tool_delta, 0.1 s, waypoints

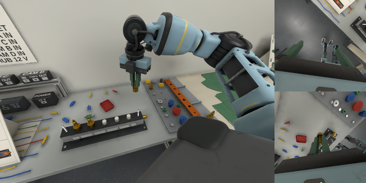R -8 271 375, 0 100 0, 89 0 -46, 12. L -399 149 -60, 0 100 0, 77 0 64, 110. Base. Head -40 40. Camera 441, 0 64 77, 100 0 0

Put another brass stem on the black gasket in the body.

R428477495500499501495 L500501500 B500500500 E502500
